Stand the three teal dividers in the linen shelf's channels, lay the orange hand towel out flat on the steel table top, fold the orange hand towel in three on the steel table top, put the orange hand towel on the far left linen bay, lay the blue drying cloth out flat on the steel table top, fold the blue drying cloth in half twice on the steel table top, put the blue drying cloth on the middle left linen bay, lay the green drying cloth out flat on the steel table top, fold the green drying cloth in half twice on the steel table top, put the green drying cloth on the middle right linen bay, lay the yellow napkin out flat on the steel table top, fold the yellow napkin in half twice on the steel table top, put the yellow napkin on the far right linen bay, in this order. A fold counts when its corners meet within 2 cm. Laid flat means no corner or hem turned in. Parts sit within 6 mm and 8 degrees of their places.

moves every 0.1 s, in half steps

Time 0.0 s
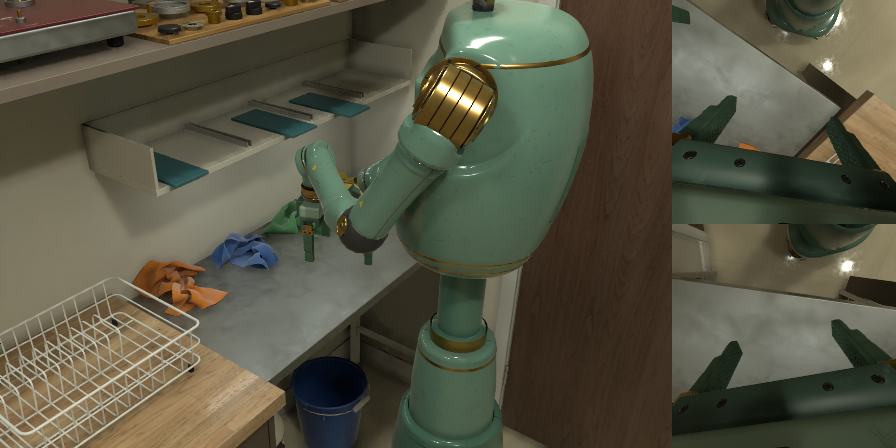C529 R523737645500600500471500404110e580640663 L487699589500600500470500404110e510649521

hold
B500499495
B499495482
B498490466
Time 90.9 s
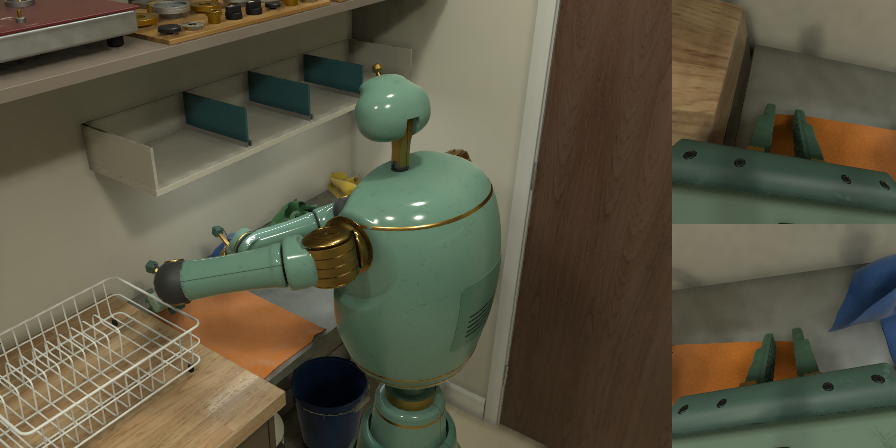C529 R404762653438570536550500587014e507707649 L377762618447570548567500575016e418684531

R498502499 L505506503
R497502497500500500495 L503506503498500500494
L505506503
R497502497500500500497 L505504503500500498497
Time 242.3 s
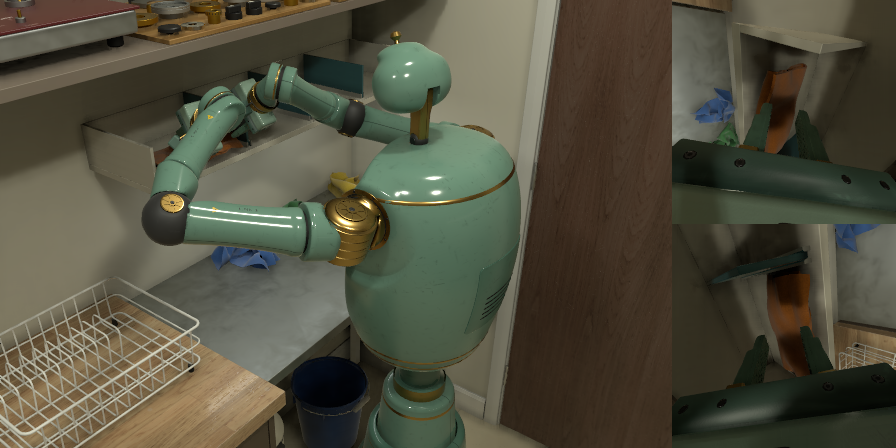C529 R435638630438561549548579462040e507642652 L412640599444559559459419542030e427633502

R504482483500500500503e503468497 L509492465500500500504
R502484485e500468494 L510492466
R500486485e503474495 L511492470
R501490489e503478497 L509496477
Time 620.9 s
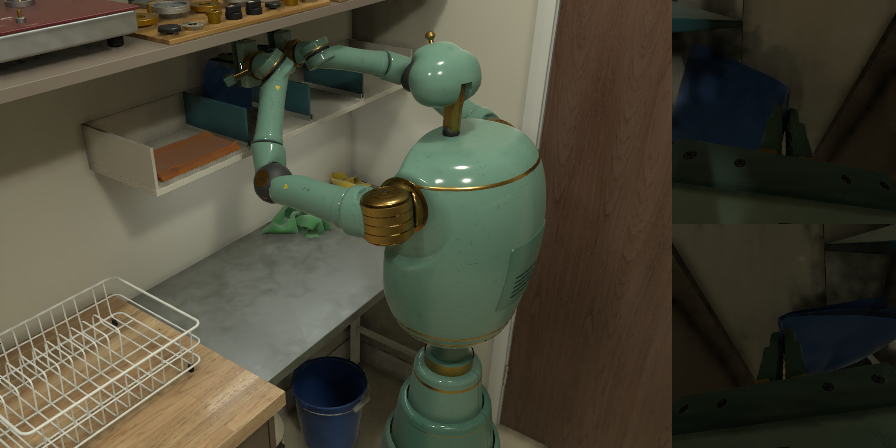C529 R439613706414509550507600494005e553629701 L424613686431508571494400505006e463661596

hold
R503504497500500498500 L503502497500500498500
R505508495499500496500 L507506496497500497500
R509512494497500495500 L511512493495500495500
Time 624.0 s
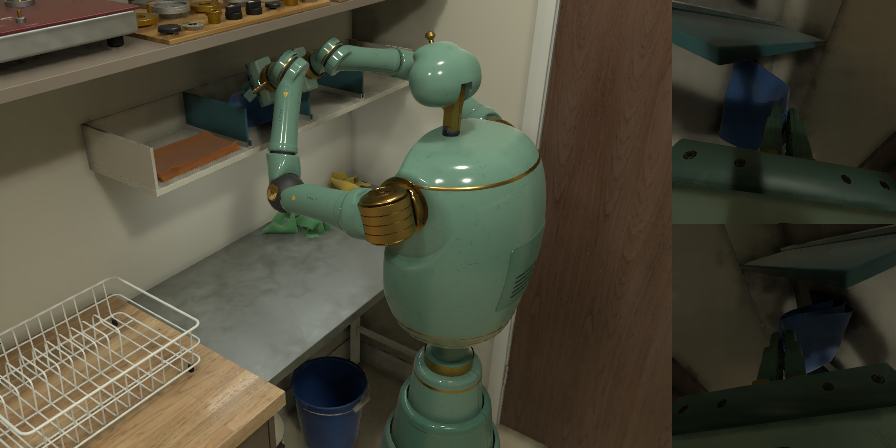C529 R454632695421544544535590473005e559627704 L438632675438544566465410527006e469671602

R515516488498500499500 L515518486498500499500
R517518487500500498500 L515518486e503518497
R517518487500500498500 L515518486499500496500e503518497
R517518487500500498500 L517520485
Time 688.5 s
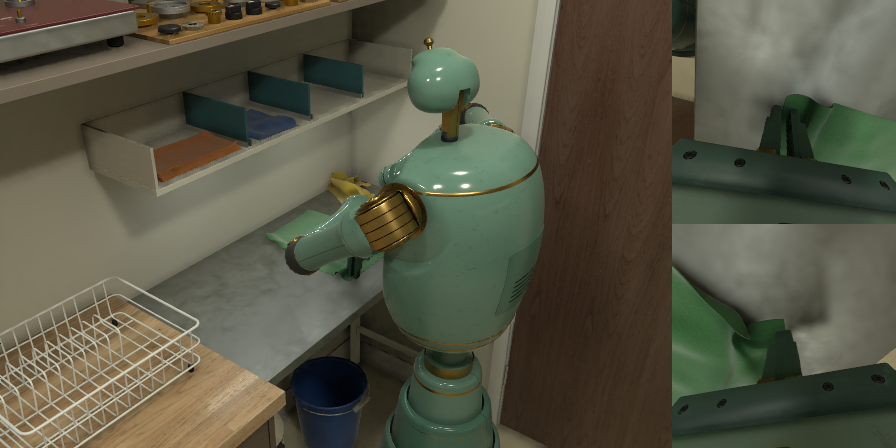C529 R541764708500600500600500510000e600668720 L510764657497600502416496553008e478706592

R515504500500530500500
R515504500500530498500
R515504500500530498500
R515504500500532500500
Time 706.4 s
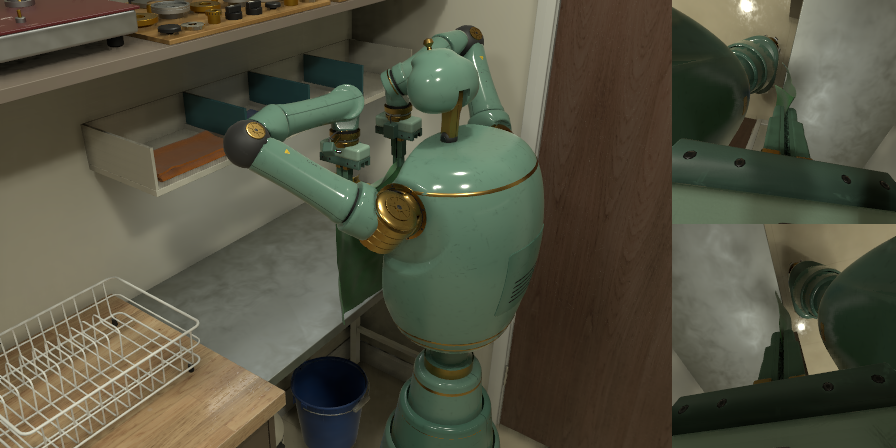C529 R538673649504600502579498438003e585608700 L503673604499600496421502561003e456619551

hold
hold
hold
hold
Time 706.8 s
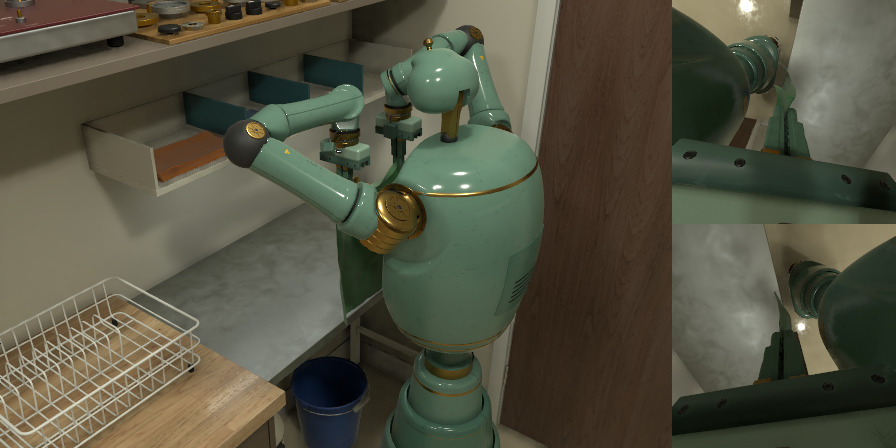C529 R538673649504600502579498438003e585608700 L503673604499600496421502561003e456619551

hold
hold
hold
hold
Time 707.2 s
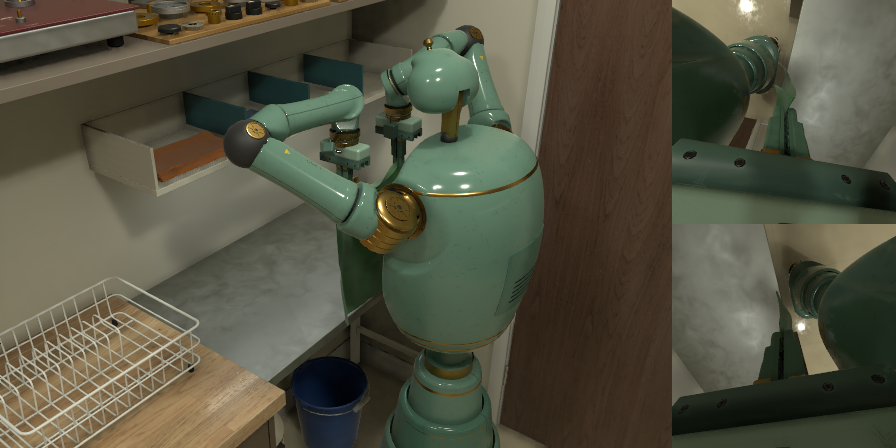C529 R538673649504600502579498438003e585608700 L503673604499600496421502561003e456619551

R505506497499500496500e493508506 L507506494498500499500e502496500
R511514493497500495500e485516512 L512514491495500495500e504492499
R512522491496500493500e481518513 L512522489492500494500
R512530491496500491500e478518510 L510530489492500494500
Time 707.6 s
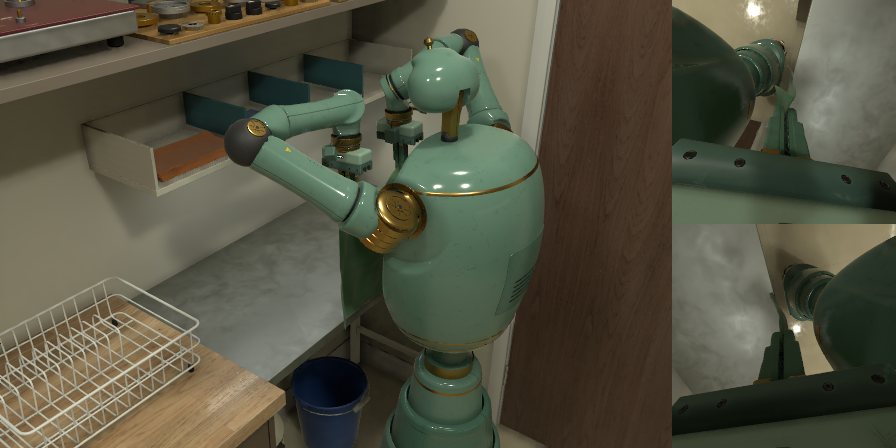C529 R540677647509600499579493439003e583610702 L505677602503600491421507561003e456618552

R507540494496500493500e478520510 L506538492495500495500
R502544500 L503542497
R502548500500500498500 L502546500500500498500
R502548500 L502548500
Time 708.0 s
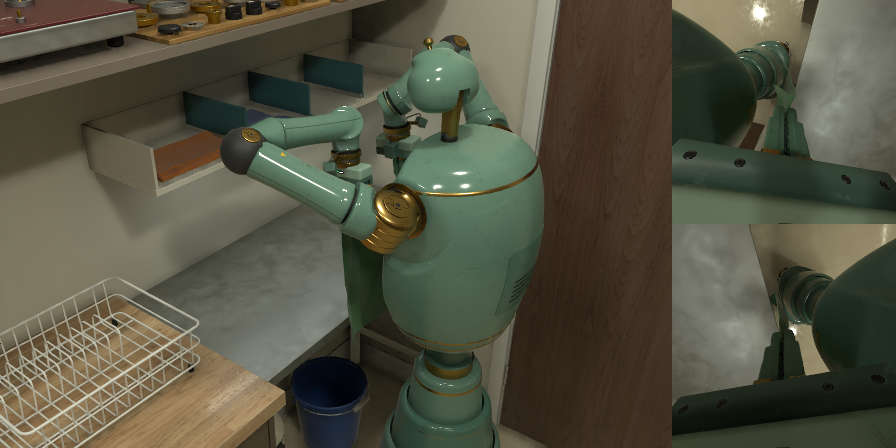C529 R541687647512599498578489439003e578615704 L506687601505599489421510561003e453624555

R500548500 L500548500
R498548500 L498546500
R500548502 L498546500500500500500
R503546503 L498546500
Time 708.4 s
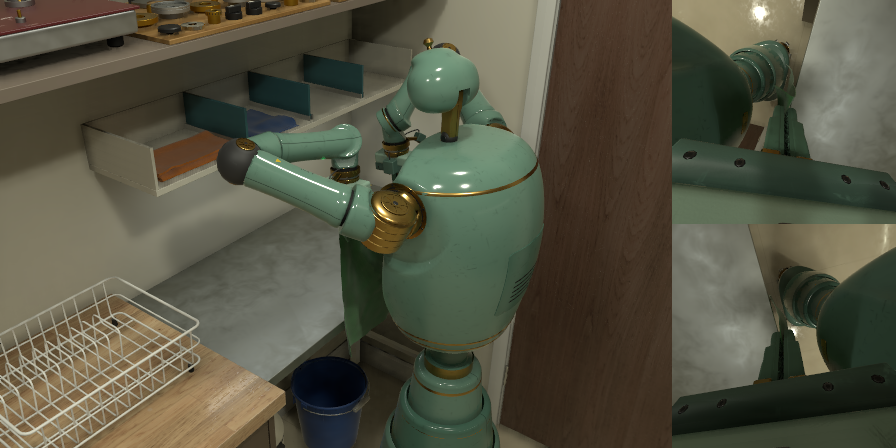C529 R541698648512599498578489439003e572621706 L505697601505599489422511561003e450631558

R500546502 L498546500
R499546502 L498546500
R496546501500500502500 L496548501500500502500
R498546500 L497548503
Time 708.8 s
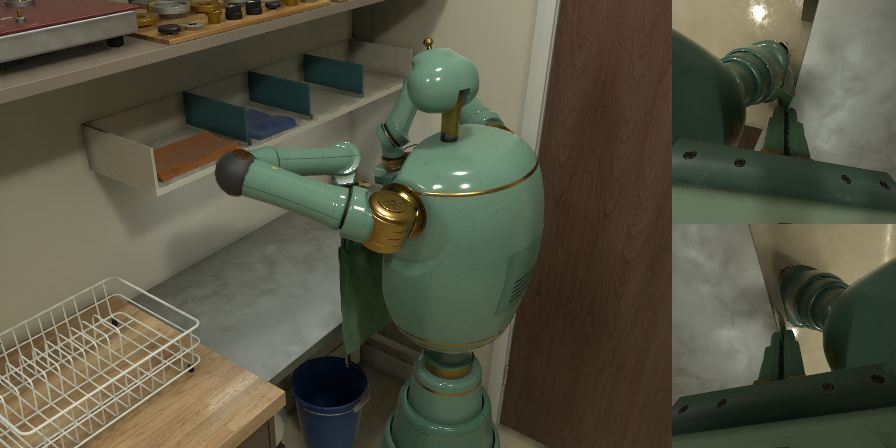C529 R540708648511599498578490439003e568627708 L504708602504599489421510561003e448638561

R500548500 L499546502502500501500
R498546499 L498546500
R498546499500500502500 L498546500
R498546500 L498546500
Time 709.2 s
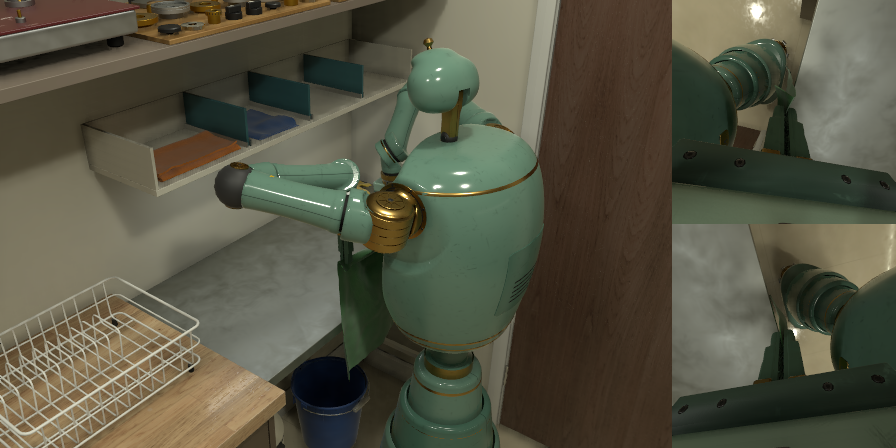C529 R540718648511599498578490439003e563635709 L504717602504599490421509561003e447646563

R499548502 L499546502502500501500
R497548505502500501500 L499546502
R497542503 L496542501500500502500e497542505
R497534503500500502500 L496538501500500502500
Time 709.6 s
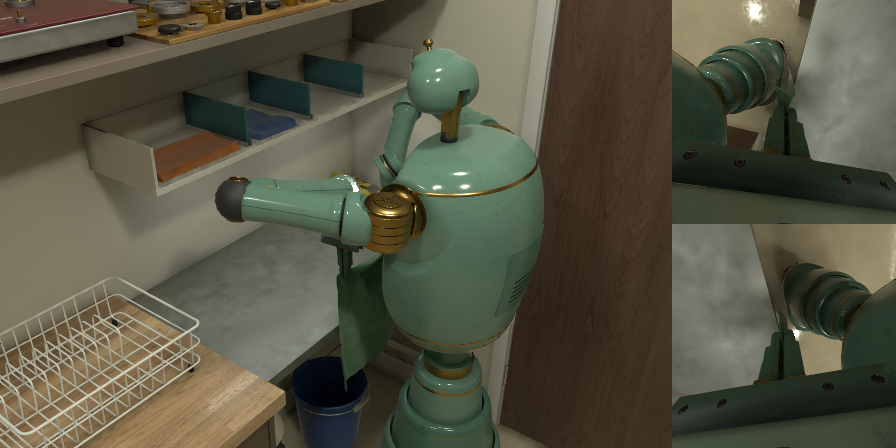C529 R539729649510599499578491439003e559642709 L503728603503599490421508561003e446655564

R499528502500500502500 L498530500
R499520502 L500520502
R500510500 L500510500
R500502498
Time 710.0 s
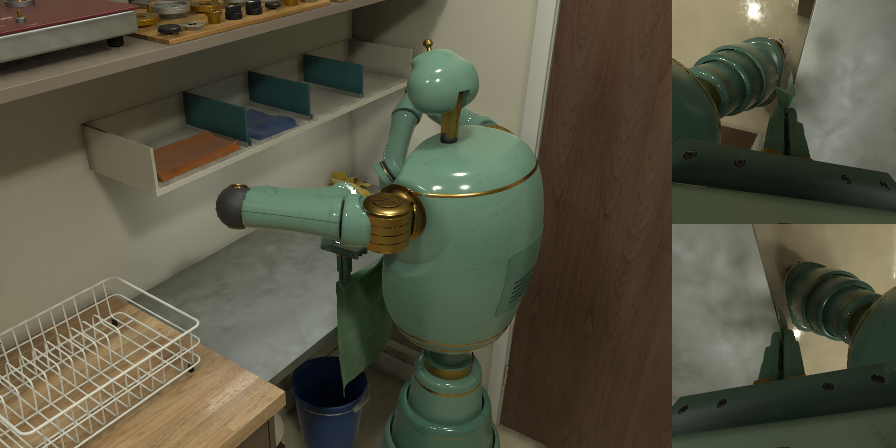C529 R539733649510600500578492439003e558646709 L503732603503600491421508561003e446659565

L500500500
hold
hold
hold
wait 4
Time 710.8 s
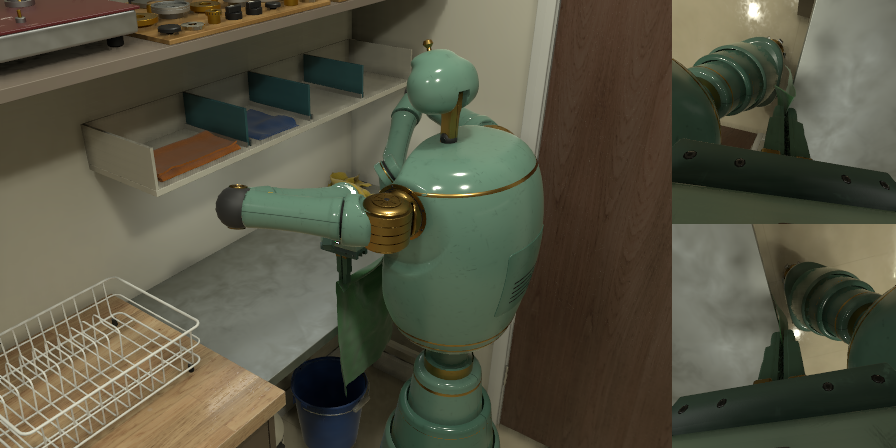C529 R539733649510600500579492439003e558646709 L503732603503600491421508561003e446659565

R495504505 L495506505500500502500
R488512509502500501500 L490512511
R483518515 L483518515500500502500
R476522521504500501500 L476524519501500504500
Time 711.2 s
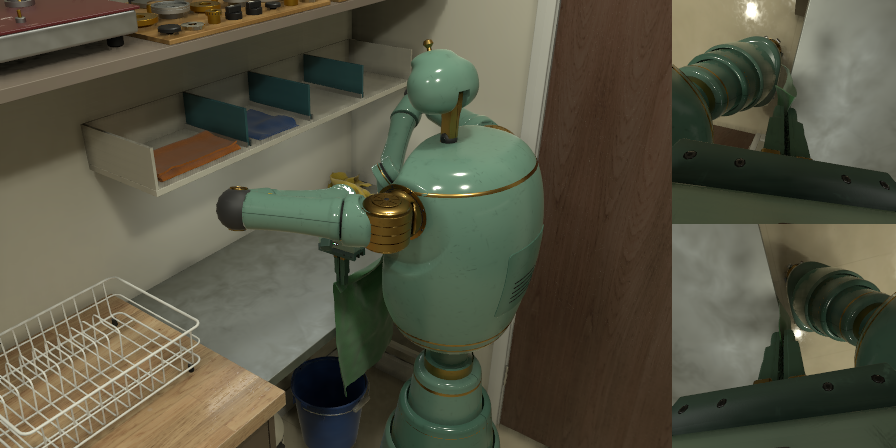C529 R537735650509600500579493439003e558648710 L501734605502600491421507561003e446661565

R472526526 L471528522499500504500
R468528529504500501500 L468528527499500504500
R465526532504500501500 L466526529499500504500
R465526532506498500500 L464526528499500504500
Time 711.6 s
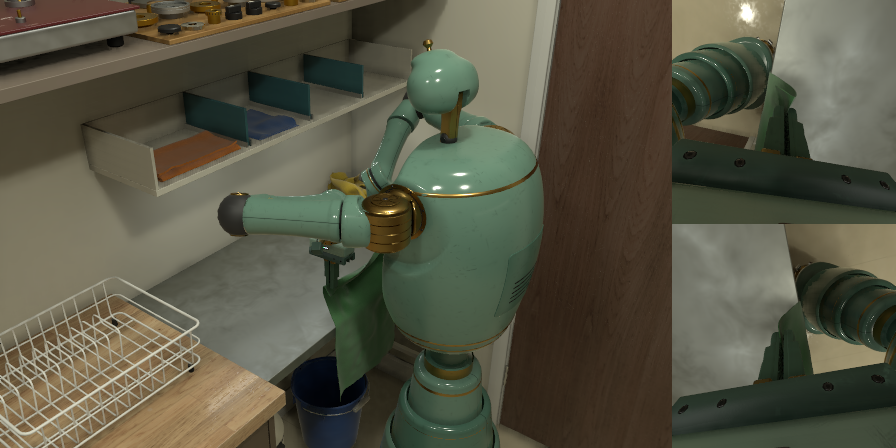C529 R529741657509600503579495438003e557652710 L493741611499599490421505561003e447665566

R465526532506500499500 L463526526500500506500
R463526532506500499500 L463526526498500507500
R461526533506500499500 L463526526496500507500
R459524533506500499500 L464524528496502507500
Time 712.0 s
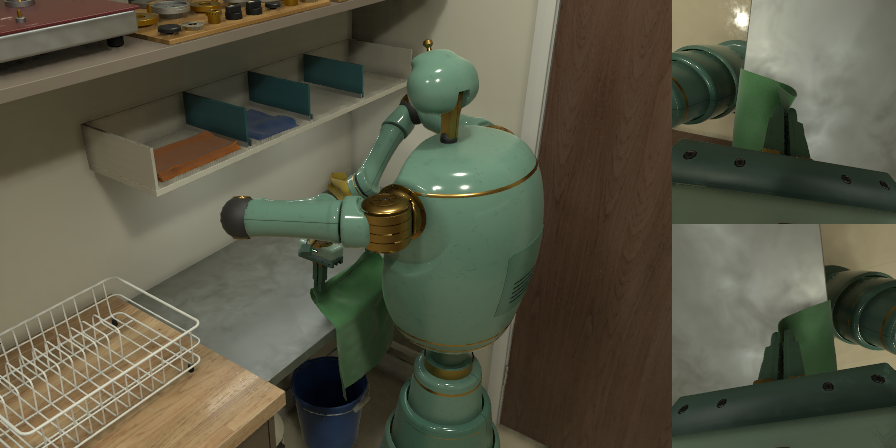C529 R522746663510599507579496439003e554656708 L486746616495599488421503561003e448668569

R461524533508500498500 L464522528496502507500
R460522531508500500500 L462522528498500507500
R460520531506500500500 L462518530498500507500
R458518531506498499500 L465514532496500507500
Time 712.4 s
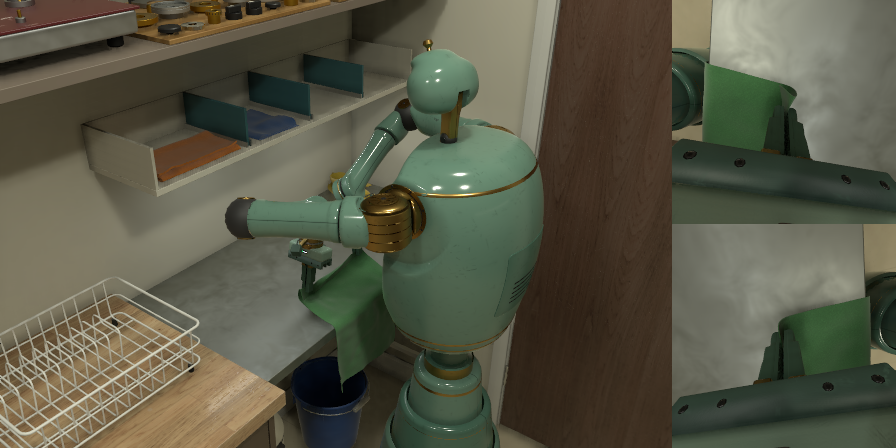C529 R512752671512598512579498438003e550660706 L477752623490598484421502561003e449670573

R459514533506500499500 L462512530
R460510531504500499500 L460510529497500505500
R458508531504500499500 L460508531
R459508535 L461506533499500504500
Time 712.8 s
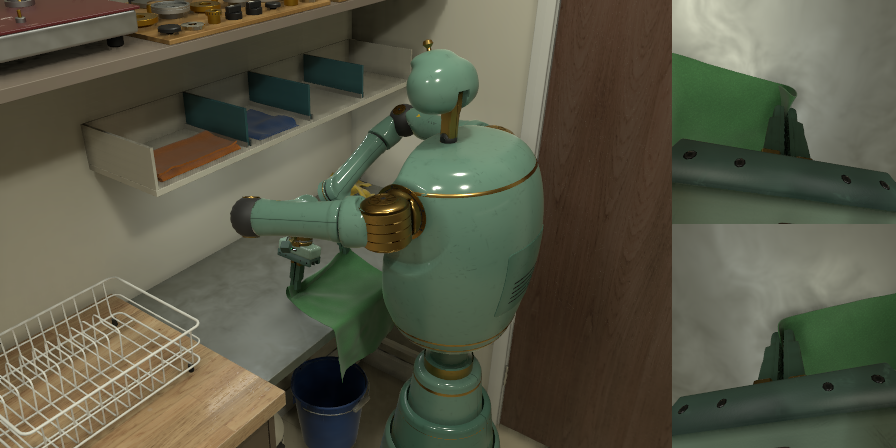C529 R503755678514598516579499438003e546663703 L468754629487597481421501561003e451672578

R459508535502500500500 L459506533499500502500
R458506536 L459506533497500503500
R459504533504500499500 L459506533
R459504535 L457504534499500504500
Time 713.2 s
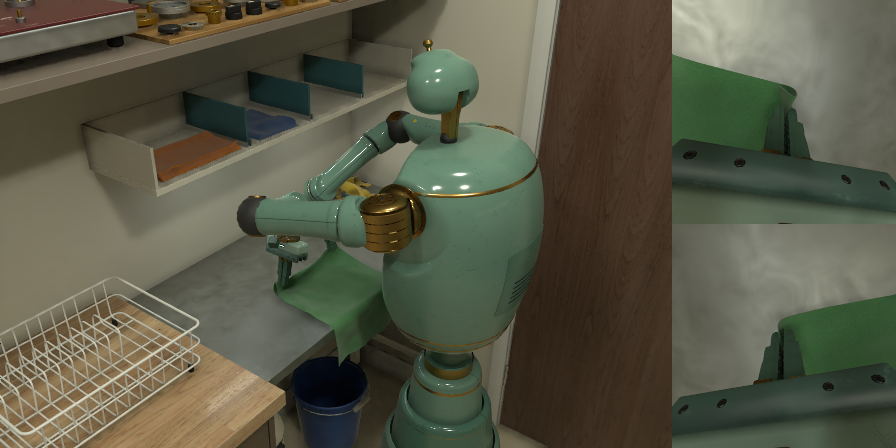C529 R493757686515597517579498438003e543667700 L459756637486597479421501561003e454674583

R463502532 L460502531499502504500
R468502529504500499500 L466502529499502502500
R475500523 L473500523499500502500
R482500517 L479500516
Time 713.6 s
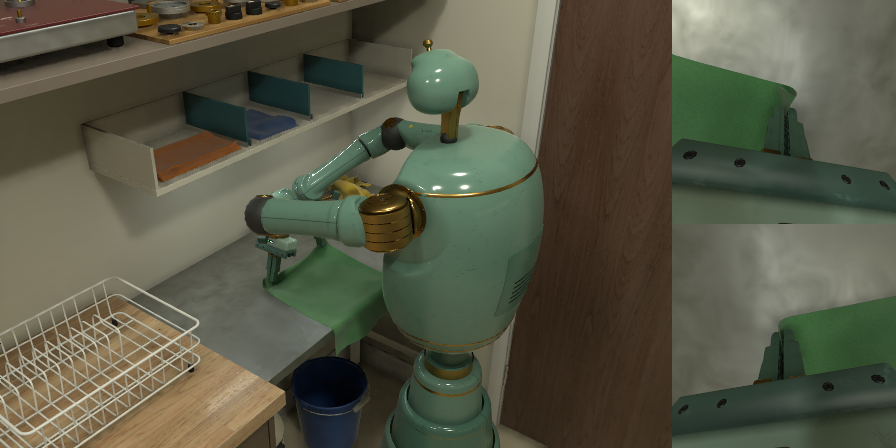C529 R486757692516597518579499438003e540670696 L452757643484596478421501561003e458677588

R490500509
L496498501
hold
hold
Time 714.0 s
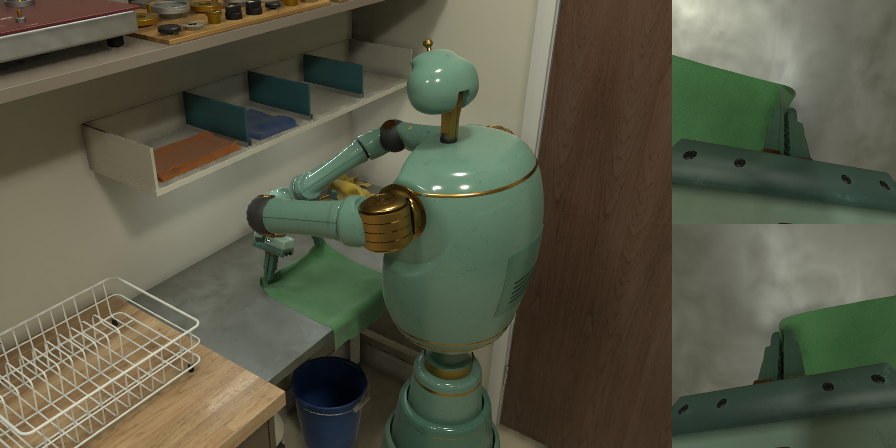C529 R485758693516597518579499438003e539671695 L450757644484596478421501561003e458677589

L502500500
hold
hold
hold
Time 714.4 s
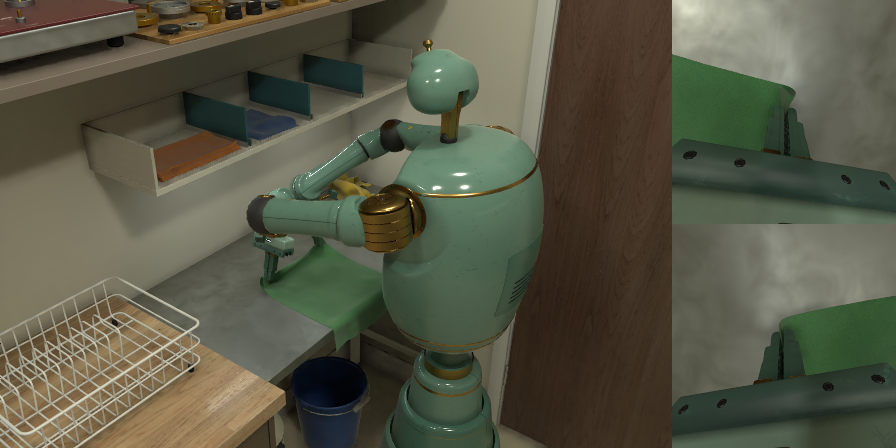C529 R485758693516597519579499438003e539671695 L450757644484596478421500561003e458677589

hold
hold
hold
hold
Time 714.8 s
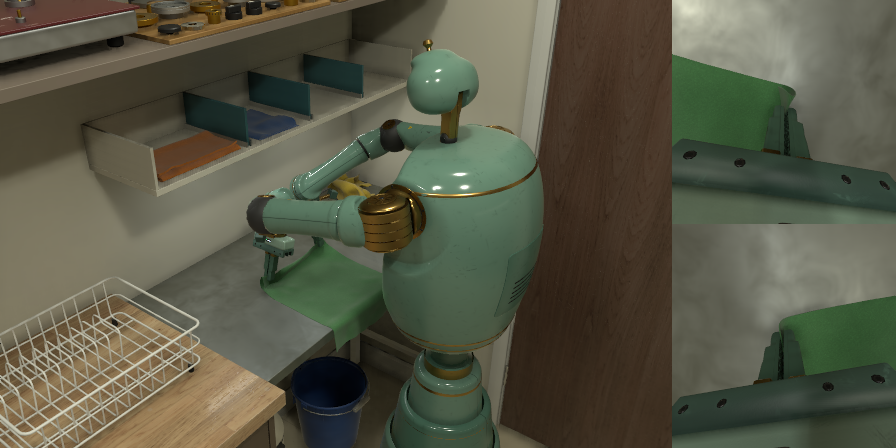C529 R485758693516597519579499438003e539671695 L450757644484596478421501561003e458677589

hold
hold
hold
B501500500
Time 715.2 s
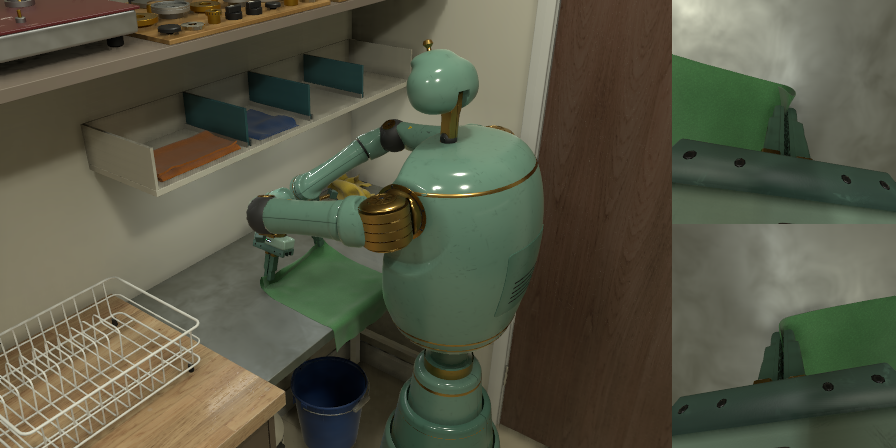C529 R485758693516597519579499438003e539671695 L450757644484596478421501561003e458677589

B504499500
B509499499
B514498499
R499500502 B516498499
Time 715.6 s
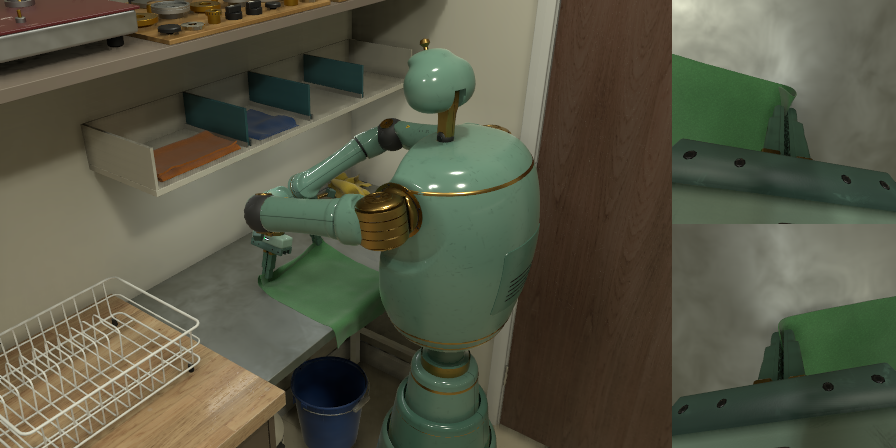C529 R482757695516597519579499438003e537671698 L448757647483596478421500561003e456677592

B515498499
B511499499
hold
hold
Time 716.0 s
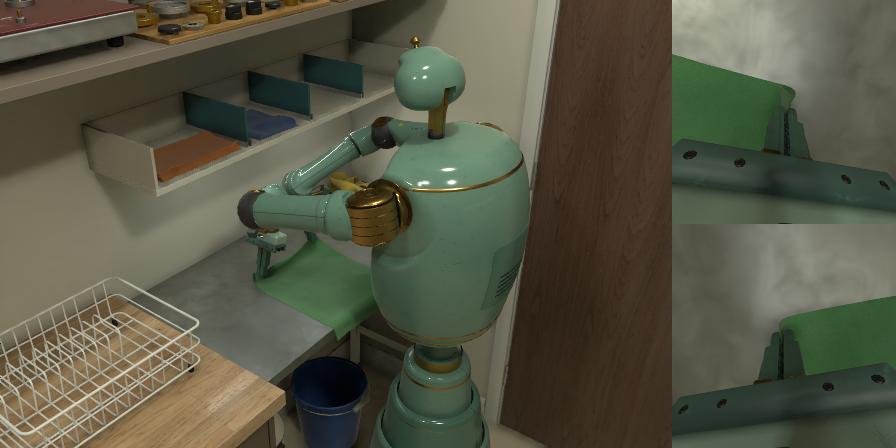C529 R479758699516597518578499438003e534671701 L444757651484596478421501562003e452677595

hold
hold
hold
hold
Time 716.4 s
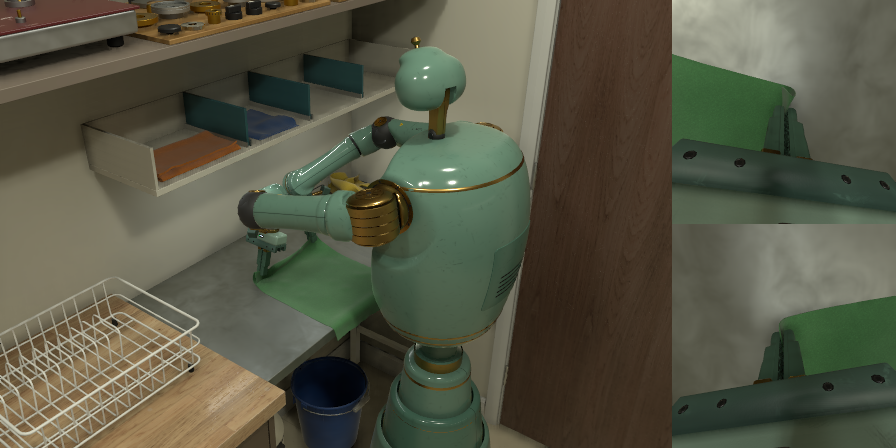C529 R479757699516597518578499438003e534671701 L444757651484596478421501562003e452677595

hold
hold
R500496500 L500498500
Re500502508 L500496500e493504498
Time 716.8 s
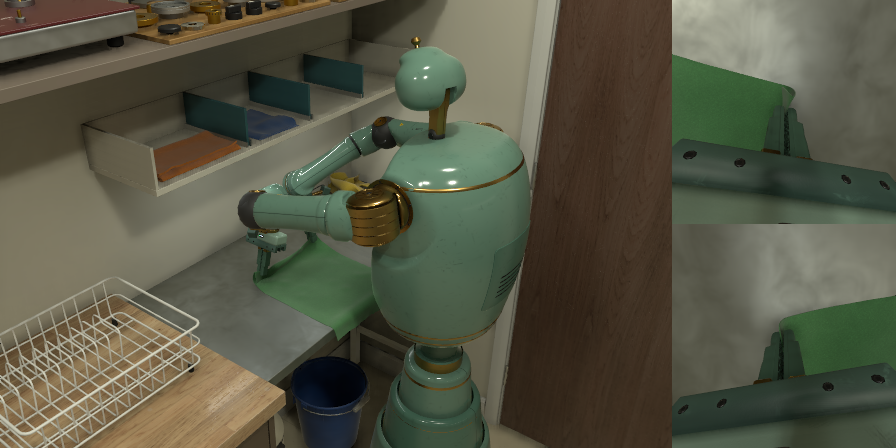C529 R479757699516597518578499438003e534671701 L444757650484596478421501562003e452677595

Re501504512 Le487506497
Re502506514 Le484508496
Re502506516 Le485508498
Re502510516 Le483512498
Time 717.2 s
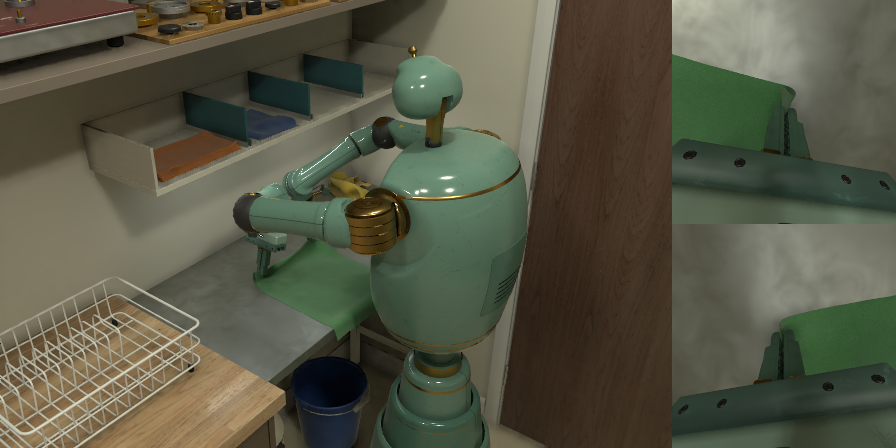C529 R479757699515597519578499438003e534672704 L445756651483596478421500562003e449679594

Re502510516 Le483512496
Re500510516 Le483512498
Re500510516 Le483514498
Re500512516 Le483514498
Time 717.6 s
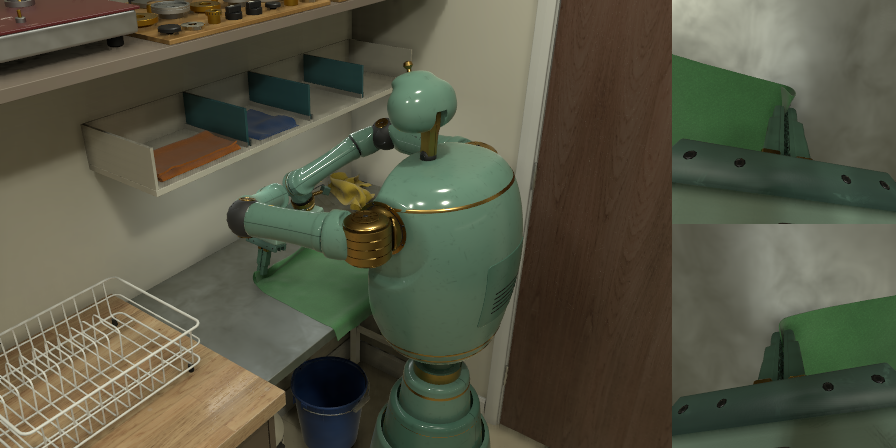C529 R479757699515597519578500438003e534674708 L445756650483596478421500562003e445682594

Re502510514 Le485510500
R502500500e501510512 Le487510499
Re500510508 L502500500e490510501
Re500508506 L501502498e492510500
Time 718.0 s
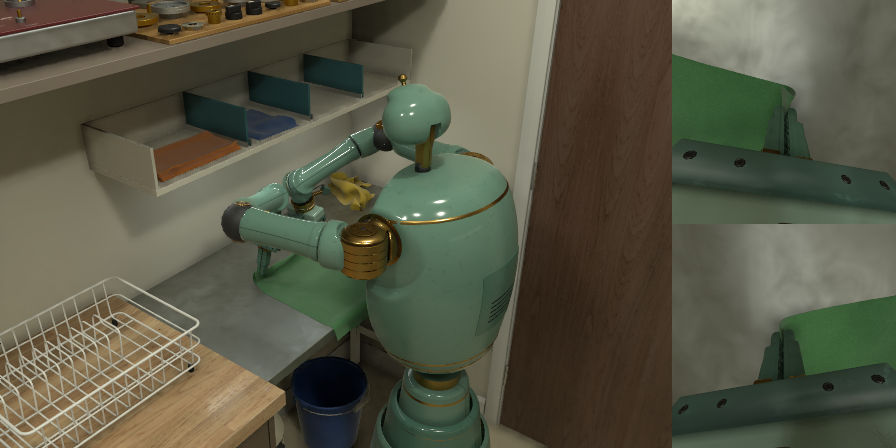C529 R479757699515597519578499438003e534677711 L445756650483596478421500562003e442684593

R500500500e499506504 Le494506500
hold
hold
R502500500
